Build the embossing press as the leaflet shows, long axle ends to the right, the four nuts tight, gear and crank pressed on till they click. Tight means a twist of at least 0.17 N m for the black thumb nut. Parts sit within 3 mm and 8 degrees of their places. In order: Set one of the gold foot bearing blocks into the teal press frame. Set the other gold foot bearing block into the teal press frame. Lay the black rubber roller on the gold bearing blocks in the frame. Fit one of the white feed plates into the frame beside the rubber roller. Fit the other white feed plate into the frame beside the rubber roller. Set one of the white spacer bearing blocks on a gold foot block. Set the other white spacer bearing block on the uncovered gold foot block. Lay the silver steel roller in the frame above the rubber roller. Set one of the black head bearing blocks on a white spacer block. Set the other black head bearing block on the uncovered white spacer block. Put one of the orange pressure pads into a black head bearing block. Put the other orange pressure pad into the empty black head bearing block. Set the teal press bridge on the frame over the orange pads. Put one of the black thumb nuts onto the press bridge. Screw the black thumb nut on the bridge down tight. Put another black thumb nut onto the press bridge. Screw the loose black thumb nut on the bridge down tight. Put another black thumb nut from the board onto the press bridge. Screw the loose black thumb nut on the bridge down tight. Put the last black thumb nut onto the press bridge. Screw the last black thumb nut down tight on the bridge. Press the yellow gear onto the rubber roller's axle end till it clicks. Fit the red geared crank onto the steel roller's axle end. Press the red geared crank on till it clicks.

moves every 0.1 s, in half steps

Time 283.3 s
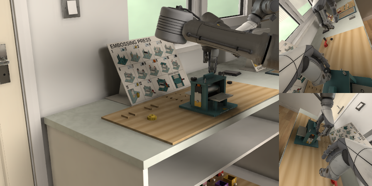C517 R612583661500600499403500475028t515529634i526573635m507573635r489543571e724530661 L572593629500600499473499404015t516466634i526435634m507434634r489455562e524533528

L498496501501594497500t501480493m500506497r500499498e497530511
L498496501501594497500t501482494i499507498m500506498r500498499e499566531
L498496501501600497500t501482494
L498496501501604497500t501482494
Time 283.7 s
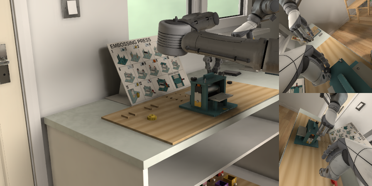C517 R612583661500600499403500475028t515529634i526573635m507573635r489543571e723531661 L572593629500600499422500438015t516465633i526434635m507434634r489454560e524543533

L501496502499606498500t500483494i498508497
L503496501499598498500t500484495
L504498500499582498500t500485495e553512578
L504496500500560500500t500491498i499505499m500504499
